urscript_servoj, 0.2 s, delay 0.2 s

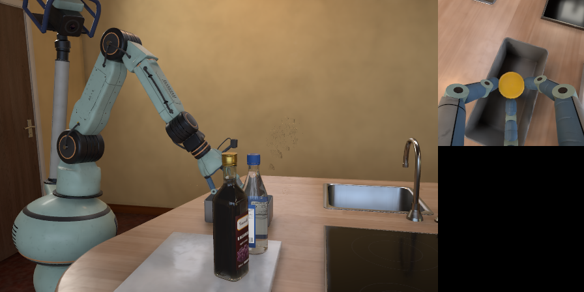R joints 57 19 120 85 24 13, 349 -413 1006, 56 -26 -79, -72 -62 -31, 38, tips 0 -29 146, 26 15 146, -20 12 146. Torso joints 280. Camera -232 -1350 1320, 48 86 -16, 87 -49 -2
servoj([1.0033, 0.3231, 2.0983, 1.4918, 0.4270, 0.2207])
rq_move(186)
set_thumb([0.000, -0.029, 0.146])
set_index([0.026, 0.015, 0.146])
set_middle([-0.020, 0.012, 0.146])
set_torso([0.280])

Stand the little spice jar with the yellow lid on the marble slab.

servoj([0.9983, 0.3181, 2.0923, 1.4546, 0.4190, 0.2599])
rq_move(215)
set_thumb([0.000, -0.024, 0.145])
set_index([0.020, 0.012, 0.145])
set_middle([-0.015, 0.009, 0.144])
